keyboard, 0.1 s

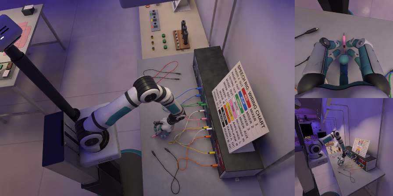R -86 1321 551, -55 83 -12, 53 46 71, 27, tips 0 -24 147, 23 -8 147, 11 15 147, 12 -17 93, -17 -5 146. Base. Camera 2225, -11 84 53, 99 13 0

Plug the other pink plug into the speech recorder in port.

> a4 f8 q1 j2 x1
